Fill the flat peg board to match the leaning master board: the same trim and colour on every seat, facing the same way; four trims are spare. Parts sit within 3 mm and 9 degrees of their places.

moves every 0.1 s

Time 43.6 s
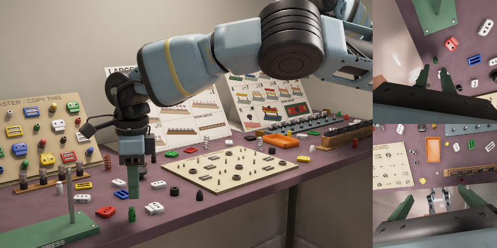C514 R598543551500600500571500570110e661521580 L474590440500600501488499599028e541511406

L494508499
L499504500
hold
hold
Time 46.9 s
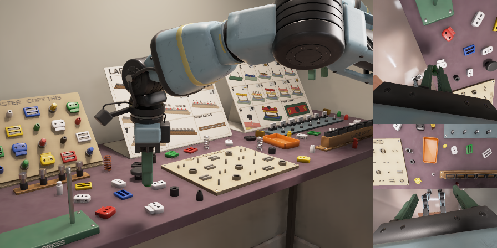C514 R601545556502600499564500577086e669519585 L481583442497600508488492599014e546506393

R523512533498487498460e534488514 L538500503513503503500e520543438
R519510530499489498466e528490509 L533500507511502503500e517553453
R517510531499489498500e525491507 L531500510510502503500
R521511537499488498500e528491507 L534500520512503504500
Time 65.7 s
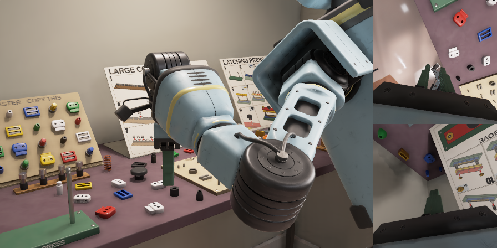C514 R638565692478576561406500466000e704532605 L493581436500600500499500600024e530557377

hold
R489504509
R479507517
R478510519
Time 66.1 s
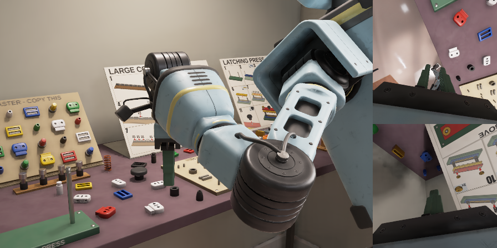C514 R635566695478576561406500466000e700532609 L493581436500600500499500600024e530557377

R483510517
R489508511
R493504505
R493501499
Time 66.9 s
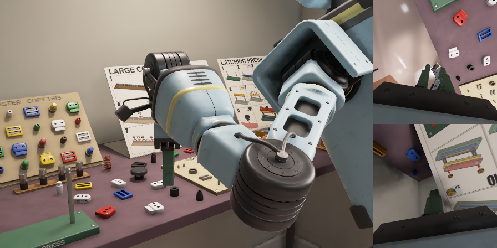C514 R623570697478576561406500466000e693532614 L493581436500600500499500600024e530557377

R489501492
R489501491
R490500491
R494500495
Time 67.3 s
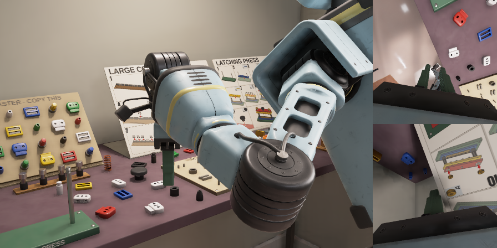C514 R619570694478576561406500466000e692532614 L493581436500600500499500600024e530557377

R499500499
R507499502
R513497502
R516493495
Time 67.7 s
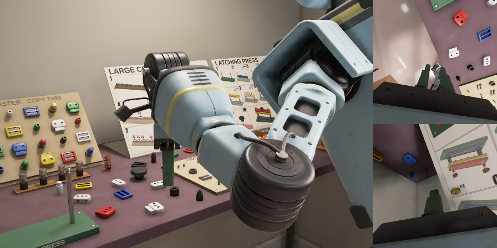C514 R621569694478576561406500466000e694532613 L493581436500600500499500600024e530557377

R516489486
R513489485
R509492489
R505496495
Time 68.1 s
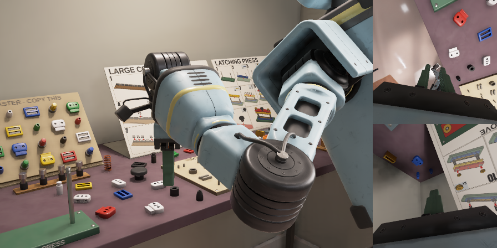C514 R627565688478576561406500466000e700531609 L493581436500600500499500600024e530557377

hold
hold
L494501506500499500519e494489499
L486502513500497500500e485478501
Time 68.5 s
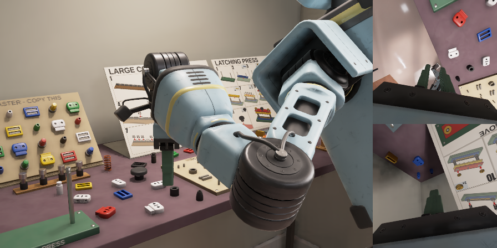C514 R627565688478576561406500466000e700531608 L492581437500600500498500600024e529555377

L477502520500496500500e475468506
L469502526500495500500e468464511
R500500500 L464502530500495500500
L462503533501495500500
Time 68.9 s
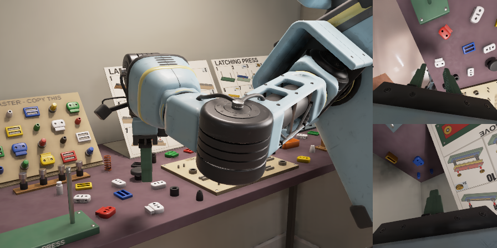C514 R627565688478576561406500466000e700531608 L479582448501600499491501600043e515541382

L462503534501495501500
L463503534500495501500
L463503535500495501500
L463504535501495500500
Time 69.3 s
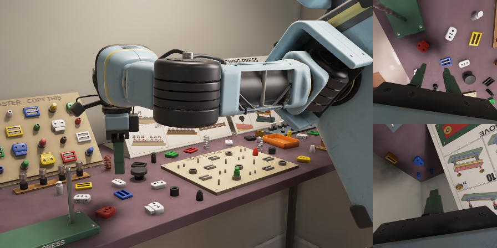C514 R627565688478576561406500466000e700531608 L462583463500600499483501599043e500526396

L463505533501495500500
L463505531501495501500
L464507531501495501500
L466509531500495501500e482495544
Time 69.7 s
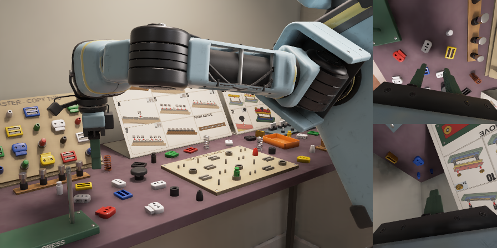C514 R627565688478576561406500466000e700531608 L448586475500600500476500597043e490518415

L473512524500496501500
L482513515501497500500
L491510506
L497505501
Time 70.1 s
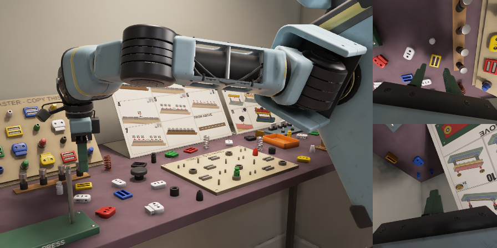C514 R627565688478576561406500466000e700531608 L438591484501600500471500596043e486519426

L500502499500500501500
hold
L500500500
hold
L500502500
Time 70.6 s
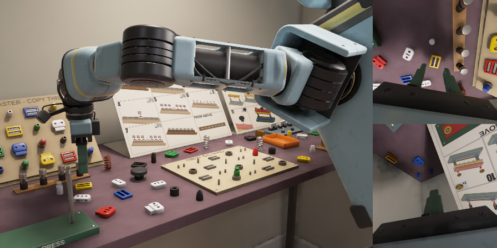C514 R627565688478576561406500466000e700531608 L438592484500600500471500596043e486519426

L499514499
L498525499
L497524499
L498517499
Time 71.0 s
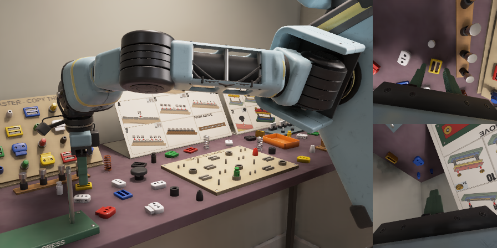C514 R627565688478576561406500466000e700531608 L437599484500600500471500596043e485521428

L500511499
L500507500
L501504500
L501502500
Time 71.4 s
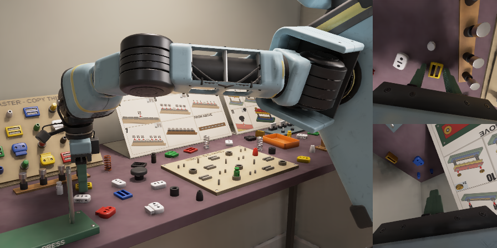C514 R627565688478576561406500466000e700531608 L437604483500600500471500596043e484523428

L500501500
hold
L500500500500501500479
hold
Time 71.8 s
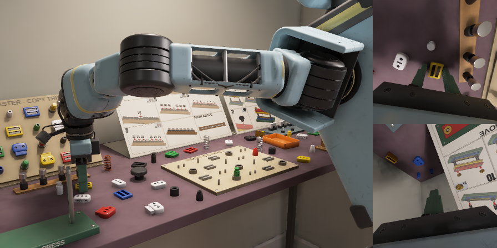C514 R627565688478576561406500466000e700531608 L437604483500600500472500596032e484523428

L500500500500500500500
hold
L500495500
L499485500500500500491
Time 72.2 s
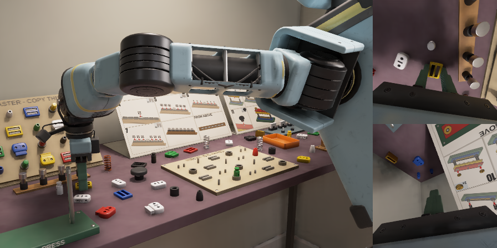C514 R627565688478576561406500466000e700531608 L437602483500600500472500596029e484522428

L500475499
L503467499
L509467501
L515474505
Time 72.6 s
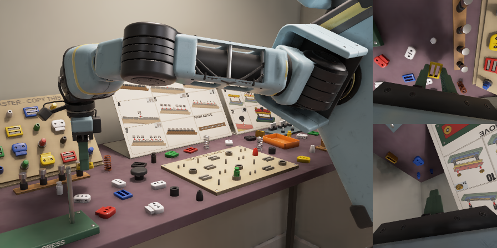C514 R627565688478576561406500466000e700531608 L438590483500600500471499596029e486518425

L513484505
L506493503
hold
hold
hold
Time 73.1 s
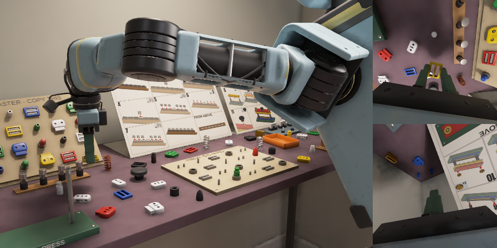C514 R627565688478576561406500466000e700531608 L442586485500600500472500596029e487516424

L505499494
L512497487
L520497478e510506470
L526498471e514512462
